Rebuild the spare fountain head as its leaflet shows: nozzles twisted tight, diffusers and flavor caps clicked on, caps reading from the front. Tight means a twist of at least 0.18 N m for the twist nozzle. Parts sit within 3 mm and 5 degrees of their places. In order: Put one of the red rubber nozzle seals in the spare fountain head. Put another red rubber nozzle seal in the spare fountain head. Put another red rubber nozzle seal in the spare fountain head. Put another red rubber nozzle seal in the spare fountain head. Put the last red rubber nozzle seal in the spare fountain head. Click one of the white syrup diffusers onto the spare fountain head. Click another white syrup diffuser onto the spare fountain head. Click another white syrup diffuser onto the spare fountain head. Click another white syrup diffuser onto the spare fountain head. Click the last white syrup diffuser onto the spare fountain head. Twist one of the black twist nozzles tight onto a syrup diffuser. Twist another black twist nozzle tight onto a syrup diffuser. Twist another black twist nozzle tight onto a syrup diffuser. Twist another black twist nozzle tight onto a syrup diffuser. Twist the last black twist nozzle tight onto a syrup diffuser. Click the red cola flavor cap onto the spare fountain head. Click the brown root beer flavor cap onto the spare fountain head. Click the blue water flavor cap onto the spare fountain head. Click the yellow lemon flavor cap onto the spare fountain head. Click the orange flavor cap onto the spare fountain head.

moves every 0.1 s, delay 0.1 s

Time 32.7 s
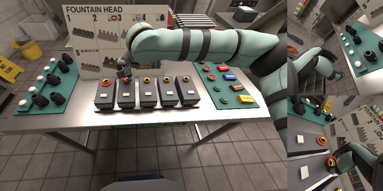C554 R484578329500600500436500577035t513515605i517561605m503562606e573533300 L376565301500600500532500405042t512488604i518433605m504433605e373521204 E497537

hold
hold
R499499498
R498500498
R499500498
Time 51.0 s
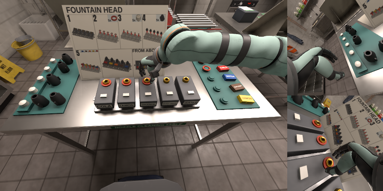C554 R508577332500600500436500577047t513509605i518569606m503568605e596533292 L376565301500600500532500405042t512488604i518433605m504433605e373521204 E497537

R544494517e526499484
R548498520
R549501520
R549501520
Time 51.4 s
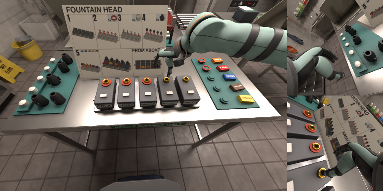C554 R527575340500600500436500577059t513504605i518575606m503575605e607533284 L376565301500600500532500405042t512488604i518433605m504433605e373521204 E497537

R549501519
R549502519i500499500
R549501520
R549501520
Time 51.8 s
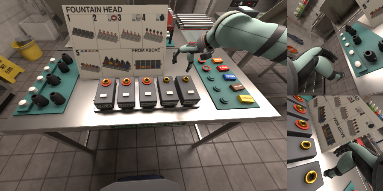C554 R548576350500600500436500577059t513503605i518575606m503575605e615536278 L376565301500600500532500405042t512488604i518433605m504433605e373521204 E497537

R548501520
R548502520
R548503520
R545505518
